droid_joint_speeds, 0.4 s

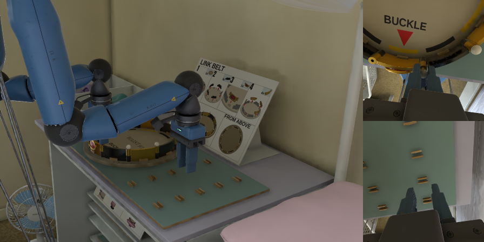R joints 11 2 107 0 -109 -11, 436 -286 112, 0 0 -100, 0 -100 0, 30. L joints -30 -7 111 0 -105 30, 351 62 85, 0 0 -100, 0 -100 0, 13. Torso joints 723. Base. Camera -214 -1191 648, 54 77 -34, 82 -57 2

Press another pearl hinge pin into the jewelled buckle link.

[0.00, 0.00, 0.00, 0.00, 0.00, 0.00, 0.68, 0.00, 0.00, -0.04, 0.00, 0.04, 0.00, 1.00, 0.000, 0.000, 0.000, 0.000]
